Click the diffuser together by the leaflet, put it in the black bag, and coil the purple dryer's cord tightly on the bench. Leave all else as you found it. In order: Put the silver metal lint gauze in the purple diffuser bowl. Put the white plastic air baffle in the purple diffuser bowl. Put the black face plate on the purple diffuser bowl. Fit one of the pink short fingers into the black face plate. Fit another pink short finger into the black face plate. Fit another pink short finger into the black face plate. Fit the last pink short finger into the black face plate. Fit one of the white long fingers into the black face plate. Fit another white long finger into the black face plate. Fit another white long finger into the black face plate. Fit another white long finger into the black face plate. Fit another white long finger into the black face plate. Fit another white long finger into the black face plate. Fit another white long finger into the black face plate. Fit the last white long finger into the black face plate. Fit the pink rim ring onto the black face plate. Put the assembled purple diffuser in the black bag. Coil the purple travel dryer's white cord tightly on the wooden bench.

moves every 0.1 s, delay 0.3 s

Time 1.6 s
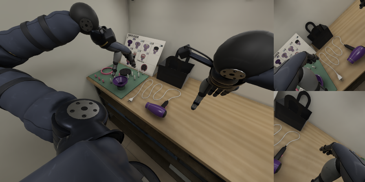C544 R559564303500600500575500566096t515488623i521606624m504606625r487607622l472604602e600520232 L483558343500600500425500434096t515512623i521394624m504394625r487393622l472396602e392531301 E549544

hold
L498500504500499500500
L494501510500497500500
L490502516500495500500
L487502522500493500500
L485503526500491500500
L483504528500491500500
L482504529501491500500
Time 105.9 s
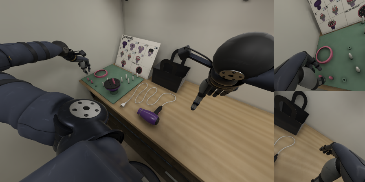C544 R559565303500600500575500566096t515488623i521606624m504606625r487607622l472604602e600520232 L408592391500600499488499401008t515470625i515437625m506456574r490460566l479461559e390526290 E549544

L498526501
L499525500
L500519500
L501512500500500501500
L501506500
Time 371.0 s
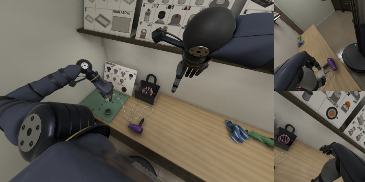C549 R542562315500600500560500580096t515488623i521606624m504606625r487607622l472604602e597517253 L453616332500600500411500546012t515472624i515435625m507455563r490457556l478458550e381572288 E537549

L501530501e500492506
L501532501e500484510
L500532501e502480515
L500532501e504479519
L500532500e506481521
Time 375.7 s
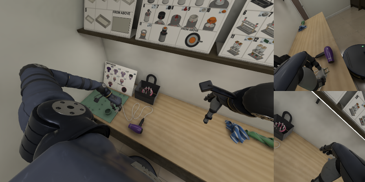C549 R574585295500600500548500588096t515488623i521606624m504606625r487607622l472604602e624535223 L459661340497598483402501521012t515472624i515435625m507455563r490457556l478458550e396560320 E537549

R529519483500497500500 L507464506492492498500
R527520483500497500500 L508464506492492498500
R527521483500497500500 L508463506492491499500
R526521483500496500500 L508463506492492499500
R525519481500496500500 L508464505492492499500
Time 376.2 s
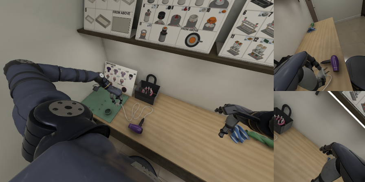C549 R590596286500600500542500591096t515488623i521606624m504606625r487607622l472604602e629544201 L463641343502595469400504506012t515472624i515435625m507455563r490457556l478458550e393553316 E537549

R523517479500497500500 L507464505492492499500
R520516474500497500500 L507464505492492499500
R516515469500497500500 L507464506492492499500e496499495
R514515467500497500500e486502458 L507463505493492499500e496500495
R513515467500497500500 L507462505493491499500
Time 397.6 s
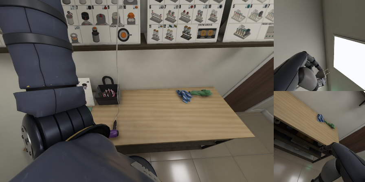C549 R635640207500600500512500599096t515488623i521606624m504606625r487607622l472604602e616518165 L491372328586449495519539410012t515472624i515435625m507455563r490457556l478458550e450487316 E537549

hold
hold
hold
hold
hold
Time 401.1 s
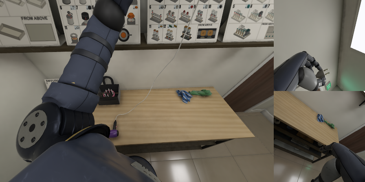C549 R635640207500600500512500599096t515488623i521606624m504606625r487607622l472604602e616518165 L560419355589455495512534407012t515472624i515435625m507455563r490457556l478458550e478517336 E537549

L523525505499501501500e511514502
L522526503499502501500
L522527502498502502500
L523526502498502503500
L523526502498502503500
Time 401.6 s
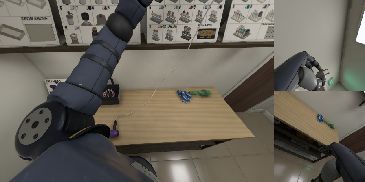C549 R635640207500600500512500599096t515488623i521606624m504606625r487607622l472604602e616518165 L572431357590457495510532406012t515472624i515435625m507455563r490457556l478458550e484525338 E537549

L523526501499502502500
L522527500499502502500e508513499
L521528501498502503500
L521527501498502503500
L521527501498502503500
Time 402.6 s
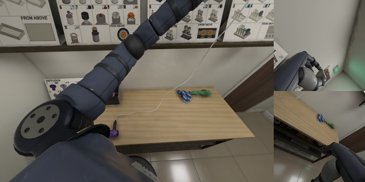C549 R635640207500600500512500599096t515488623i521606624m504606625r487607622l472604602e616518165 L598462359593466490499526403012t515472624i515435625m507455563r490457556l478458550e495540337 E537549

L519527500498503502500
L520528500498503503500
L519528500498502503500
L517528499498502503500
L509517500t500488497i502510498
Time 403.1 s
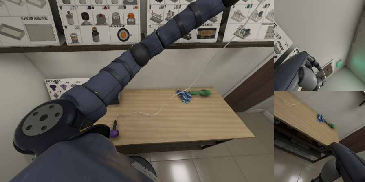C549 R635640207500600500512500599096t515488623i521606624m504606625r487607622l472604602e616518165 L610478359594470487494523403012t515472624i515435625m507455563r490457556l478458550e500547335 E537549

L502506500
hold
hold
hold
hold
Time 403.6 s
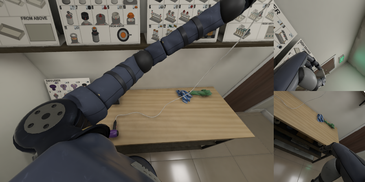C549 R635640207500600500512500599096t515488623i521606624m504606625r487607622l472604602e615518165 L617489359595473485490520402012t515471624i515435625m507455563r490457556l478458550e503552333 E537549

hold
L507512499499500502500
L513525499498501504500e503505498
L515532499497501505500e502507498
L514532499497501505500
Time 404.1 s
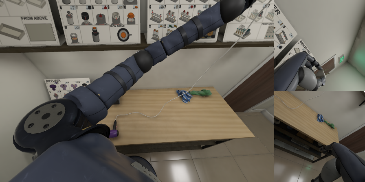C549 R635640207500600500512500599096t515488623i521606624m504606625r487607622l472604602e616518165 L617489359595473485490520402011t514471624i516434625m507455563r490457556l478458550e503552333 E537549

L514532497497501506500
L513531497498501506500
L512531497498501505500
L511532497497501505500t502489497e503508497
L512532497497500506500e504505497
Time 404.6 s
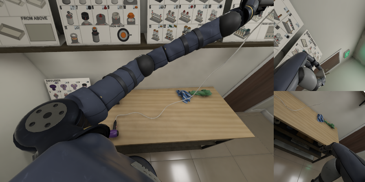C549 R635640207500600500512500599096t515488623i521606624m504606625r487607622l472604602e616518165 L624505358597481484487514402011t514471624i516434625m507455563r490457556l478458550e505556331 E537549

L513531497497500506500e506505495
L513532496497501506500e506507494
L512531495497501505500e505506495
L510533494497501505500
L509531493498501506500
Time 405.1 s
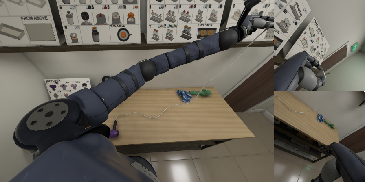C549 R635640207500600500512500599096t515488623i521606624m504606625r487607622l472604602e616518165 L631521356598489484485508401011t515471624i516434625m507455563r490457556l478458550e508560329 E537549

L507531491498501506500
L506531490499502507500
L505530490501503508500
L503529490502503509500e497501502
L500529489502503509500e495501504
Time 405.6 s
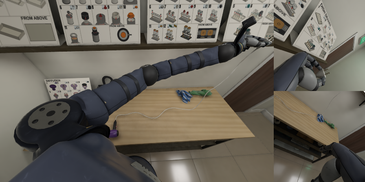C549 R635640207500600500512500599096t515488623i521606624m504606625r487607622l472604602e615518165 L637541353598499482482501402011t515471624i516434625m507455563r490457556l478458550e510565326 E537549

L498529487503503509500e494501504
L497530485503504509500e494503504
L497530485503504509500t503489497e494503504
L496529485502503509500
L496527484502504509500
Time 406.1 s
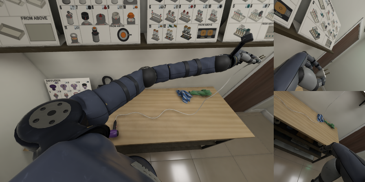C549 R635640207500600500512500599096t515488623i521606624m504606625r487607622l472604602e616518165 L639556347597514478478501403011t515471624i516434625m507455563r490457556l478458550e508567327 E537549

L495529484503504510500
L495530484503504509500
L496530483503503509500e499501500
L498529483502503509500
L498524484502503508500
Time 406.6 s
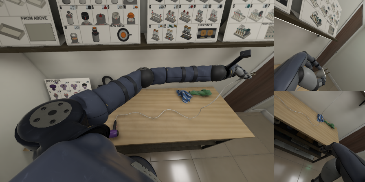C549 R635640207500600500512500599096t515488623i521606624m504606625r487607622l472604602e615518165 L637573338591531473471501404011t517471624i516434625m507455563r490457556l478458550e506569328 E537549

L498522487502503507500
L498515491501502505500
L499510494501501504500
hold
hold
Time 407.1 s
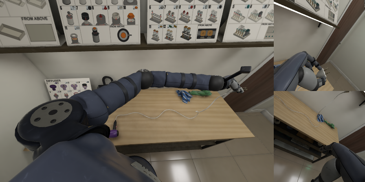C549 R635641207500600500512500599096t515488623i521606624m504606625r487607622l472604602e616518165 L635589330583546469465500406011t517471624i516434625m507455563r490457556l478458550e506571327 E537549

L499499500
hold
Lt500489497
hold
L500500500
hold
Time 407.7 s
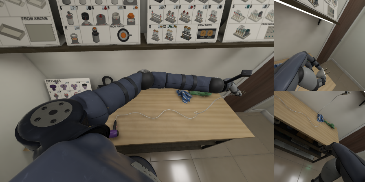C549 R635640207500600500512500599096t515488623i521606624m504606625r487607622l472604602e616518165 L634593327581550469464500407011t517471624i516434625m507455563r490457556l478458550e507572327 E537549

hold
hold
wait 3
L496503498501501501500
L491507496501502502500
L487511494502502503500e491500507
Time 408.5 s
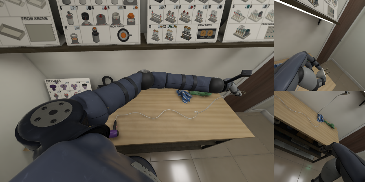C549 R635640207500600500512500599096t515488623i521606624m504606625r487607622l472604602e616518165 L634593327581550469464500407011t516471624i516434625m507455563r490457556l478458550e507572327 E537549

L484513493502502505500
L481516491503502506500
L480518491503503506500
L481518490503503506500
L481517490503503506500
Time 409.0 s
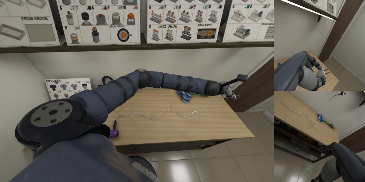C549 R635640207500600500512500599096t515488623i521606624m504606625r487607622l472604602e616518165 L628599324576556468461500408011t516471624i516434625m507455563r490457556l478458550e503572330 E537549

L481518489503503506500e490501506
L481518489503503506500e491500506
L481517489503503506500i501512496e491501505
L480518489503503506500e491502504
L480518490503503506500
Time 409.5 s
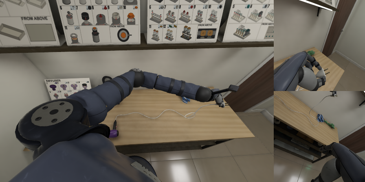C549 R635640207500600500512500599096t515488623i521606624m504606625r487607622l472604602e616518165 L617609318568566468456501410011t516471624i516434625m507455563r490457556l478458550e497574333 E537549

L481517491502503506500
L481517491502503506500
L480518492503503507500
L480518492503503506500
L480519493503503506500e493500503
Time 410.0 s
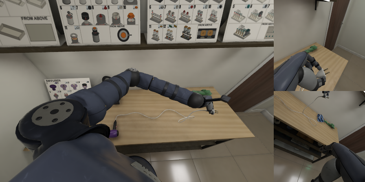C549 R635640207500600500512500599096t515488623i521606624m504606625r487607622l472604602e616518165 L607619313559574468452501413011t516471624i515435625m507455563r490457556l478458550e492575335 E537549

L479519494504506506500e491498504
L479517494504509505500e489498505
L479518495504510504500e487498506
L480518497505511504500
L480519499505512504500
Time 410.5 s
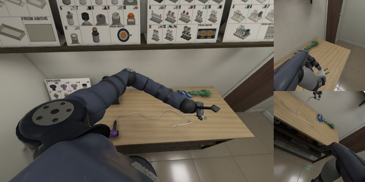C549 R635641207500600500512500599096t515488623i521606624m504606625r487607622l472604602e616518165 L595630309547583469444501417011t516471624i515435625m507455563r490457556l478458550e487576337 E537549

L480519497505513504500
L480519498505513504500
L480519498505512504500
L479519498504512504500
L479519498504512504500e493493504
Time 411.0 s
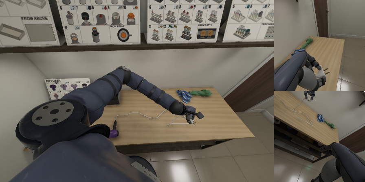C549 R635640207500600500512500599096t515488623i521606624m504606625r487607622l472604602e616518165 L584640307534589468427503432011t516471624i515435625m507455563r490457556l478458550e480575340 E537549

L479519499505512504500e495493504
L480519498505512504500e496495503
L480519498505512504500e497495502
L481519500505512504500e498494502
L481519500505513504500e499494501
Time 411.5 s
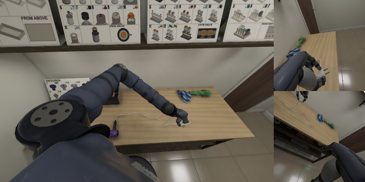C549 R635640207500600500512500599096t515488623i521606624m504606625r487607622l472604602e616518165 L572650306520593470413502450011t516471624i515435625m507455563r490457556l478458550e476573342 E537549

L482518500505513503500e500495501
L484516500504514501500e500495501
L486515500504515500500e500496501
L487513501504515499500e501496501
L486514500504516499500
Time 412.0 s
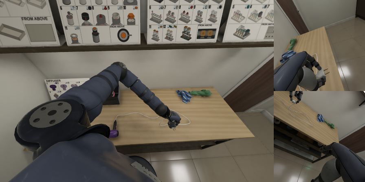C549 R635640207500600500512500599096t515488623i521606624m504606625r487607622l472604602e616518165 L562660306508596475405501470011t516471624i515435625m507455563r490457556l478458550e475571343 E537549

L487514501504516500500
L488513501504515500500t500489497i502512497
L487514500504515499500
L487515500504516499500
L487514500504516499500
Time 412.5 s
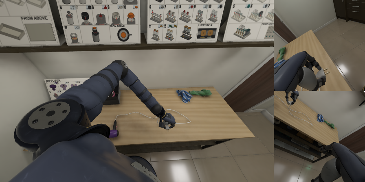C549 R635640207500600500512500599096t515488623i521606624m504606625r487607622l472604602e616518165 L554669307502598482400503502011t516471624i515435625m507455563r490457556l478458550e476568343 E537549

L487513501504516499500
L487514501504515500500
L488513501504515499500
L488512501504516499500
L488511500503515500500
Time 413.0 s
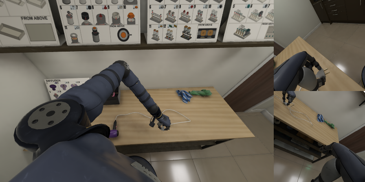C549 R635640207500600500512500599096t515488623i521606624m504606625r487607622l472604602e616518165 L547677307500599489405503531011t515471624i515435625m507455563r490457556l478458550e478569342 E537549

L494506501502509500500
L498502500
hold
hold
L495505501502506499500
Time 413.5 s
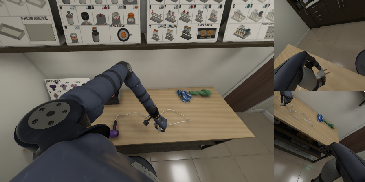C549 R635640207500600500512500599096t515488623i521606624m504606625r487607622l472604602e616518165 L542682308499600495415502552011t515471624i515435625m507455563r490457556l478458550e481569341 E537549

L490510502503513499500
L487512502503516499500
L487513502502516500500
L485514502501516500500
L484514503501516500500
L484513503500516500500e498511497
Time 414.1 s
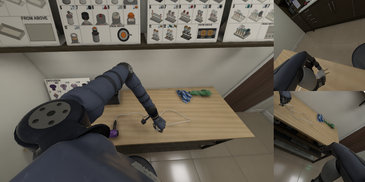C549 R635640207500600500512500599096t515488623i521606624m504606625r487607622l472604602e616518165 L538685308500600499424501565011t515471624i515435625m507455563r490457556l478458550e482571341 E537549

L485511503500516500500e496513497
L485511503500516500500e496512497
L486510503500516500500e497512497
L486510504500516500500e497512497
L486509504500516500500e497511497
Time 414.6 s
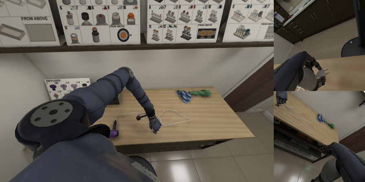C549 R635640207500600500512500599096t515488623i521606624m504606625r487607622l472604602e616518165 L530693310500600500447500585011t515471624i515435625m507455563r490457556l478458550e482576339 E537549

L486508504500516501500e498510497
L486507503500516501500e497510497
L483508505500514500500e492511498
L478510507500512500500e487511498
L474509509500511500500e483511499
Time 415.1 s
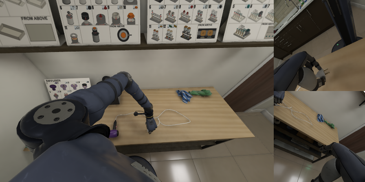C549 R635640207500600500512500599096t515488623i521606624m504606625r487607622l472604602e616518165 L523698312500600500472500596011t515471624i515435625m507455563r490457556l478458550e480582337 E537549

L474508509500511500500e481510500
L476507508500509500500e483509500
L480505507500507500500e486506499
L485503505500505500500e489504499
L490502503500504500500e492503499
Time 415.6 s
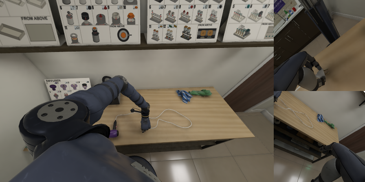C549 R635640207500600500512500599096t515488623i521606624m504606625r487607622l472604602e616518165 L510702316500600500499500600011t515471624i515435625m507455563r490457556l478458550e473588336 E537549

L495501501e496502500
Le499500500
hold
hold
hold
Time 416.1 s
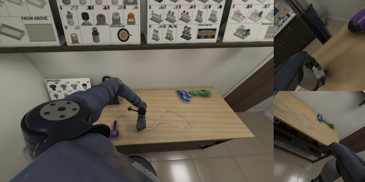C549 R635640207500600500512500599096t515488623i521606624m504606625r487607622l472604602e616518165 L503704318500600500508500600011t515471624i515435625m507455563r490457556l478458550e467591336 E537549

L500500500
L500501500
L500503501e497505498
L500503500e496506497
L499503500e496505498
L500502501501500500500e498503499
L500501500
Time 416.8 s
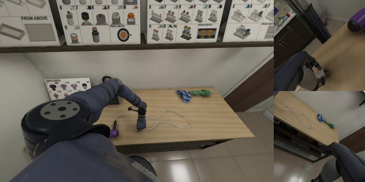C549 R635640207500600500512500599096t515488623i521606624m504606625r487607622l472604602e616518165 L503705318500600500508500600011t515471624i515435625m507455563r490457556l478458550e467591336 E537549

L500500500500500500500
hold
hold
hold
hold
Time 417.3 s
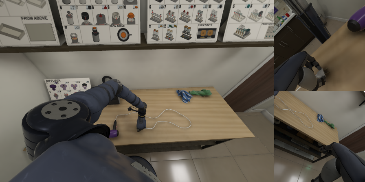C549 R635640207500600500512500599096t515488623i521606624m504606625r487607622l472604602e616518165 L503705318500600500508500600011t515471624i515435625m507455563r490457556l478458550e466593335 E537549

hold
Lt500494499i501507499
Lt500499500i500501500
Lt500501500i500499500
Lt500502500i500497500
Lt500503500i500496500
Lt500505500i500495500m500501502r500501502l500501501
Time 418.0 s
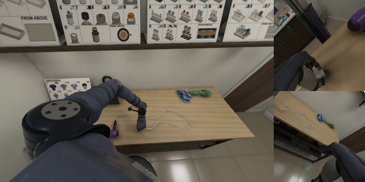C549 R635640207500600500512500599096t515488623i521606624m504606625r487607622l472604602e616518165 L503705318500600500508500600012t515472624i515434625m507455563r490457556l478458550e466593335 E537549

Lt500505500i500496500m500501506r500502504l500501503
Lm500502507r500504505l501502506
Lt500502500m500501507r500502506l500501504
Li500499500m500500505r500500504
Lm500499504r500499503l500500502
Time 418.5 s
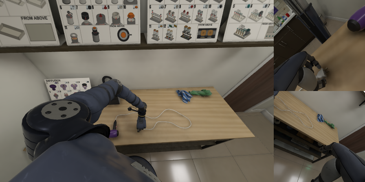C549 R635640207500600500512500599096t515488623i521606624m504606625r487607622l472604602e616518165 L503705318500600500508500600020t515477624i515428625m507456565r490458557l478459552e466593335 E537549

Lr500500502
Lr500500502
Lr500500502l501500502
hold
hold
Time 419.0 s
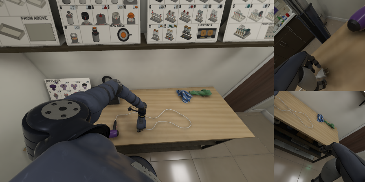C549 R635640207500600500512500599096t515488623i521606624m504606625r487607622l472604602e616518165 L503705318500600500508500600022t515479624i515427625m507457574r490460565l478460557e466593335 E537549

L499494500l500501501
L499488499
L500483500
L500480500
L500480501
L500484500
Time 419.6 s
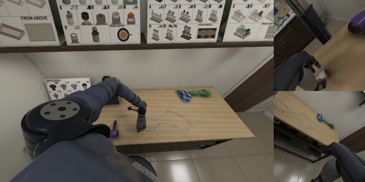C549 R635640207500600500512500599096t515488623i521606624m504606625r487607622l472604602e616518165 L503702318500600500508500600022t515479624i515427625m507456574r490459566l478461560e465591336 E537549

L500491500
hold
hold
hold
Lt500502501i500499501m500500501
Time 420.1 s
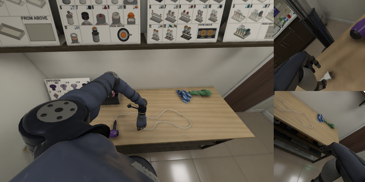C549 R635640207500600500512500599096t515488623i521606624m504606625r487607622l472604602e616518165 L503694318500600500508500600022t515479624i515427625m507456574r490459566l478461560e462584340 E537549

Lt500508502i501491502m499501510r500500503l501500501
Lt500519502i501481501m498487533r499499525l501502514
Lt500527499i504474498m496458547r497474551l499490538
Lt501524497i505478497m498445538r497447551l494459546
Lm500456517r498437528l490438528
Lm501478502r500458505l492449506
Lm501488499r501481498l500476495
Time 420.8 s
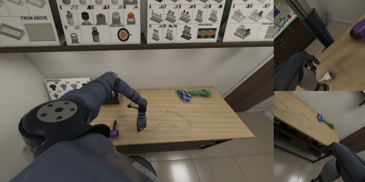C549 R635640207500600500512500599096t515488623i521606624m504606625r487607622l472604602e616518165 L503694318500600500508500600056t515497626i517407627m504444609r489458594l480463577e462584340 E537549

Lt500501500r500494498l502492496
Lm500495500l501494497
L499500500500499500500t500490501i500505501m500506500r500505499l500501501
L499500500500496500500i500511501m500511500r500512500l500506503
L499500500500493500500t500496501i500504501m500504500r500509500l500506503
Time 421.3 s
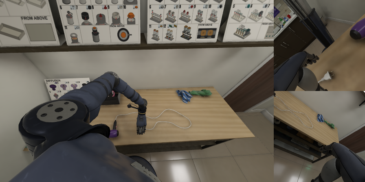C549 R635640207500600500512500599096t515488623i521606624m504606625r487607622l472604602e616518165 L503694318500600500508500600096t515512623i521395624m504395625r488394622l472401605e462584340 E537549

L499500500500489500500t499500500i501500500m500501500r500501500l500501500
L499500500500486500500t500497500i501500500m500501500r500502500l500501501
L499500500500485500500t500491501i500505500m500503500r500502500
L499500501500484500500t500487501i499507501m500504500
L499501500500483500500t500500499i500502500
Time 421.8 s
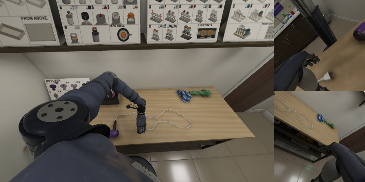C549 R635640207500600500512500599096t515488623i521606624m504606625r487607622l472604602e616518165 L503694318499600500498500600089t515505625i521401626m504401625r487403621l472403606e459584340 E537549

L499501500500483499500t500500499m500501500
L498501500500483499500t500506499
L498500500500483500500
L499500500500484500500t500503500
L500501499500484500500
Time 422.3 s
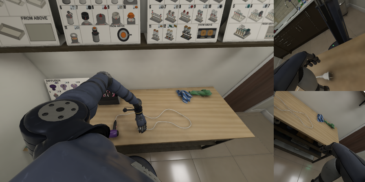C549 R635640207500600500512500599096t515488623i521606624m504606625r487607622l472604602e616518165 L502695318499600500467500595076t515497624i521406626m504405625r487405621l472404607e451584340 E537549

L499501499500483500500
L499500500500483499500
L499500501501484499500
L498501500500484500500
L498501500500483500500
